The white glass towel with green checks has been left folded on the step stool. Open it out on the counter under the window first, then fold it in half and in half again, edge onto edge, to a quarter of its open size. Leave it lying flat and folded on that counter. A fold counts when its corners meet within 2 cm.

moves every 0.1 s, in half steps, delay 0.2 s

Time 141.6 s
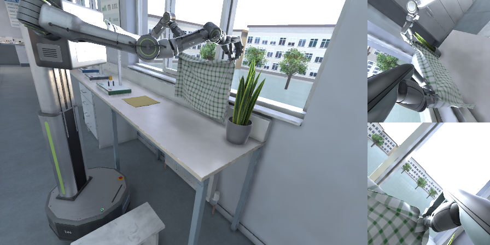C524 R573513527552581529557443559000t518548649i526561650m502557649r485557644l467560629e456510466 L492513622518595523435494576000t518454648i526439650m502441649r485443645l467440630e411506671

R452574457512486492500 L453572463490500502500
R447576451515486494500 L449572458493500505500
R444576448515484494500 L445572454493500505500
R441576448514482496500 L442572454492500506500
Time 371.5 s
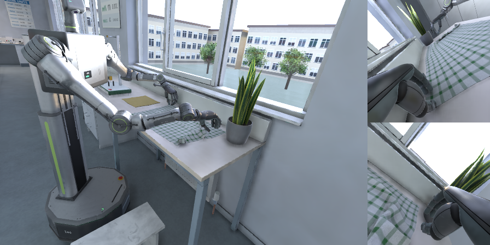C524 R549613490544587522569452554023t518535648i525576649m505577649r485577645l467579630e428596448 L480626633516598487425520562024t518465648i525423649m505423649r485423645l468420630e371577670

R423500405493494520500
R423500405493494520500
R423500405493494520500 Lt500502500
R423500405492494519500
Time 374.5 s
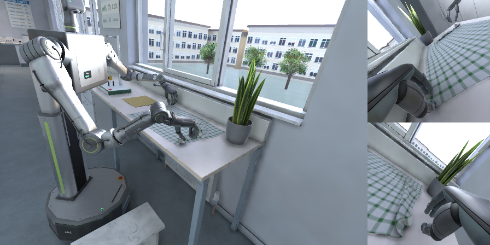C524 R514614460530594517581465548024t518535648i525576649m505576649r485577645l467579630e405613427 L480627633516598487425520562024t518465648i525423649m505423649r485423645l468420630e371577670

R498534506
R498536496 Lt500502500
R498530493
R499526492
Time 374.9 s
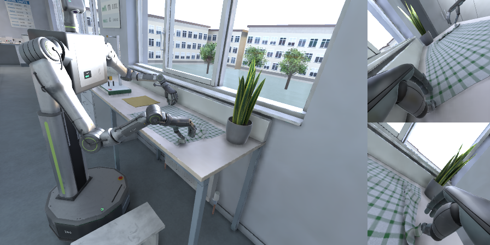C524 R513617467538591518582458539024t518535648i525576649m505576649r485577645l467579630e398618438 L480627633516598487425520562024t518465648i525423649m505423649r485423645l468420630e371577670

R499522492
R499518492
R499510494
hold
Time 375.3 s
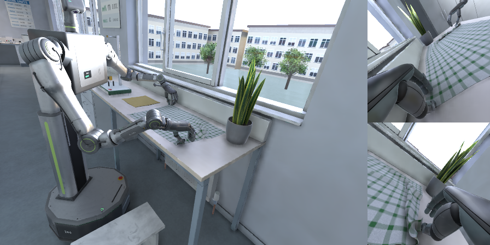C524 R513623466538591518582458539024t518535648i525576649m505576649r485577645l467579630e396619437 L480627633516598487425520562024t518465648i525423649m505423649r485423645l468420630e371577670

Lt499502501
hold
hold
R498502499
R500504497
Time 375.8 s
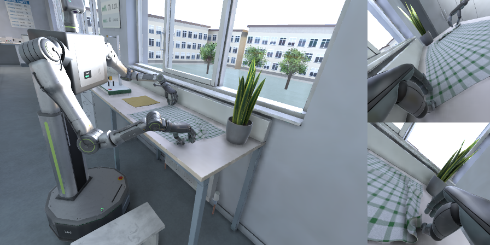C524 R513624465538591518582458539024t518535648i525576649m505576649r485577645l467579630e396619437 L480626633516598487425521562024t518465648i525423649m505423649r485423645l468420630e371577670

hold
hold
hold
R498502499
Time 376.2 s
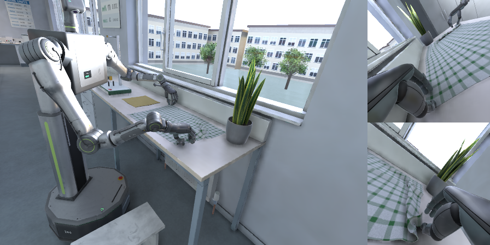C524 R514625465538591518582458539024t518535648i525576649m505576649r485577645l467579630e396619437 L480626633516598487425520562024t518465648i525423649m505423649r485423645l468420630e371577670

R498504499 Lt500502500
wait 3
R497500497
R497502497
hold
R498502499
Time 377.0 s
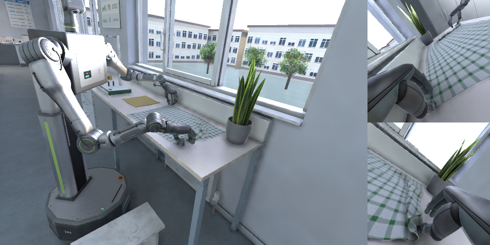C524 R514626465538591518582458539023t518535648i525576649m505576649r485577645l467579630e395619437 L480627633516598487425520562024t518465648i525423649m505423649r485423645l468420630e371577670

hold
Rt500498500
hold
Rt500496500i500502500m500502500r500502500l501502500
R498494499t500495501
R500488497t501494501
R498476496
R497466495498496499500t500498500
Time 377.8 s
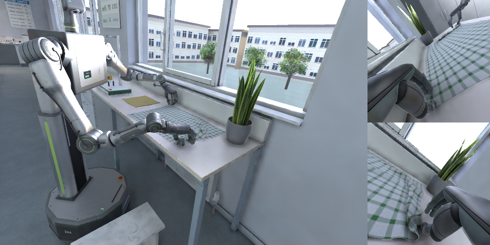C524 R513626465538591518582458539025t518535647i525578649m505578649r485578645l468581630e395619437 L480627633516598487425520562024t518465648i525423649m505423649r485423645l468420630e371577670

R495464496497490500500t500501500
R497470497495482503500t499502500
R496480502492472506500
R495488503491466508500
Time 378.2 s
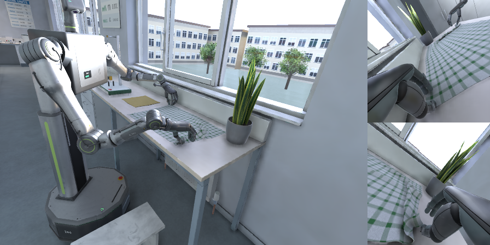C524 R513621465538591518581458541030t518531648i525578649m505578649r485579645l468581630e397618435 L480627633516598487425520562025t518465648i525423649m505423649r485423645l468420630e371577670

R493494505489462509500
R493494505489460509500
R495494506489460509500
R495494506489460509500
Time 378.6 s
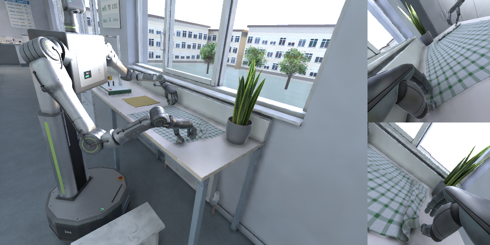C524 R512619465530593519573464558028t518532648i525578649m505578649r485579645l468581630e404614430 L480627633516598487425520562025t518465648i525423649m505423649r485423645l468420630e371577670

R495494506489460509500 Lt499502500
R493494505489460509500
R492494506489460509500
R494494508489460509500
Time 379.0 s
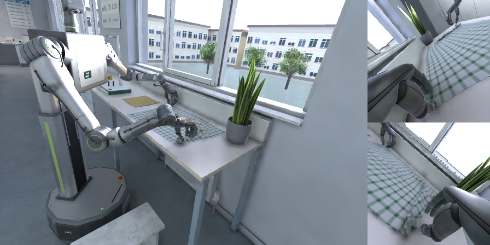C524 R511618467520596519558473577028t518532648i525578649m505578649r485579645l468581630e412608426 L480627633516598487425520562025t518465648i525423649m505423649r485423645l468420630e371577670

R494494508489460509500 Lt499501501
R494496508489462509500
R494498508489464509500
R495500506491468508500
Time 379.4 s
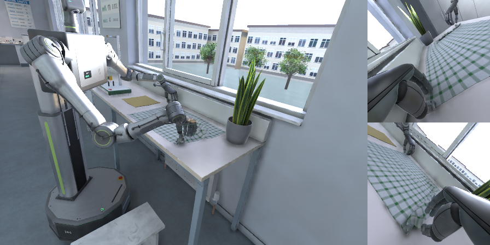C524 R510618468511598516539481590028t518532648i525578649m505578649r485579645l468581630e421601426 L480627633516598487425521562025t518466648i525423649m505423649r485423645l468420630e371577670

R496508505493474505500
R496516502495484503500
R496524502497492503500
R497526500
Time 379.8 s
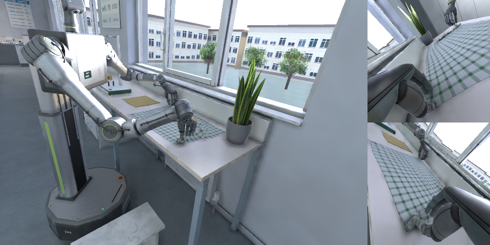C524 R509618469503599511520488597028t518532648i525578649m505578649r485579645l468581630e428595429 L480626633516598487425520562024t518465648i525423649m505423649r485423645l468420630e371577670

R498528499
R498526499
R498520499
R498514499
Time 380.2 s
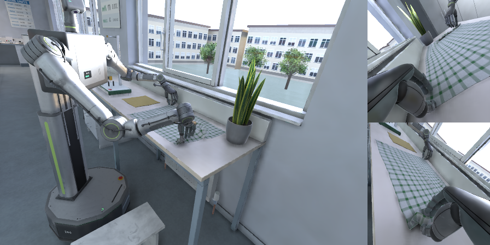C524 R509623470501599510517490598028t518532648i525578649m505578649r485579645l468581630e428595430 L480626633516598487425520562024t518465648i525423649m505423649r485423645l468420630e371577670

hold
hold
hold
Rt500503500i500498500m500499500r500498500l500499500 Lt500502500
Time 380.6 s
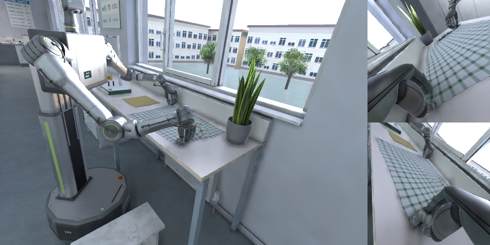C524 R509626470501599510517490598028t518532648i525578649m505578649r485579645l468581630e428596430 L480626633516598487425520562024t518465648i525423649m505423649r485423645l468420630e371577670

Rt500506500i500495500m500495500r500494500l500496500
Ri500495500
Rt500505500i500494500m500495500r500494500l500496500
Rt500505500i500494500m500495500r500494500l500496500
Rt500505500i500494500m500495500r500494500l500496500 Lt499502500
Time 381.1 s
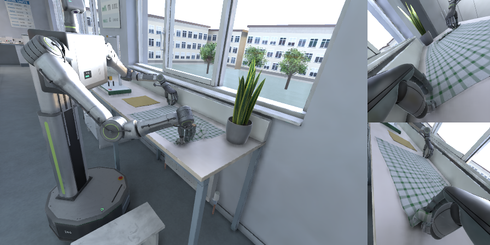C524 R509627470501599510517490598018t518538648i525574649m505574649r485574645l468578630e427596430 L480627633516598487425520562024t518465648i525423649m505423649r485423645l468420630e371577670

Rt500505500i500494500m500495500r500494500l500496500
Rt500505500i500494500m500495500r500494500l500496500
Rt500505500i500494500m500495500r500494500l500496500
Rt500505500i500493500m500495500r500494500l500496500
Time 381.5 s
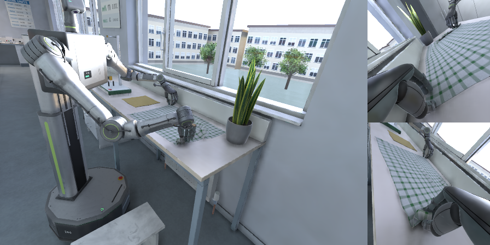C524 R509626470501599510517490598006t518543648i525567650m505568649r485566645l468573630e427596430 L480627633516598487425520562025t518466648i525423649m505423649r485423645l468420630e371577670

Rt500506500i500493499m500495500r500494499l500496500
Rt500508499i500493498m500495500l500496500
Rt500504499i500495499m500494500l500496500
Rt500508498m500498499r500499500l500495500
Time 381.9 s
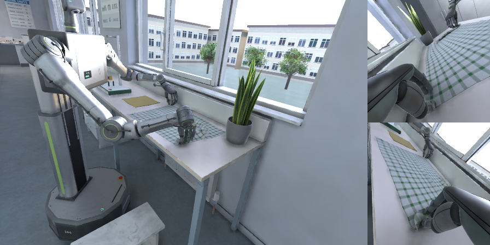C524 R509626470501599510517490598001t518545650i525563651m505564650r485559645l467568630e427596430 L480627633516598487425521562025t518466648i525423649m505423649r485423645l468420630e371577670

Rt502523492i498487495m501494496l500494500
Rt504538484i497479491m501491494
Rt506547476i497473488m501487493 Lt499501501
hold
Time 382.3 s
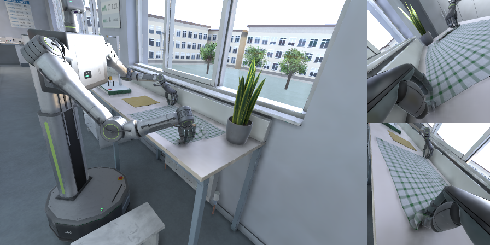C524 R509626470501599510517490598000t518545650i526564651m505563650r485557645l467561630e427596430 L480627633516598487425521562025t518466648i525423649m505423649r485423645l468420630e371577670

Ri493474488
Ri496473488
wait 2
Lt500502500
Rt506546476
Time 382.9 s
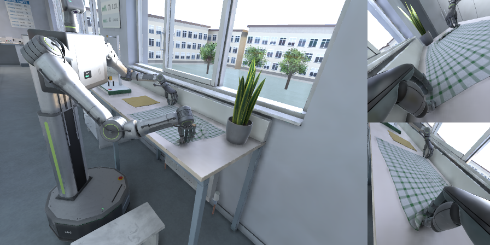C524 R509626470501599510517490598000t517546649i526563650m504563650r485557645l467560630e427596430 L480627633516598487425520562024t518465648i525423649m505423649r485423645l468420630e371577670

R498498496
R498496493
R497490485
R498486477
R500482472
R500482472
R499484476
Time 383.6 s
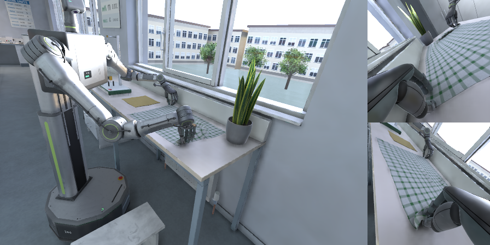C524 R509625468502599510517490598000t517546649i526563650m504563650r485557645l467560630e428595429 L480627633516598487425520562024t518465648i525423649m505423649r485423645l468420630e371577670

R500488482
R499492489
hold
hold
